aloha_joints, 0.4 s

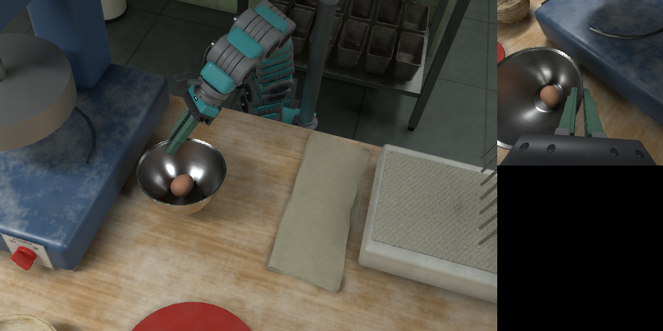R joints -37 9 9 2 -57 37 -138, 621 -63 985, 46 -43 -78, -77 -62 -11, 11. Torso joints 200. Camera 1329 274 1878, -62 -14 -77, -28 96 5
[-0.649, 0.156, 0.156, 0.038, -1.003, 0.645, -2.402, 0.13, 0.200]

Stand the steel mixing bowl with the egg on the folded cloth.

[-0.720, 0.114, 0.128, 0.098, -0.921, 0.630, -2.306, 0.00, 0.200]
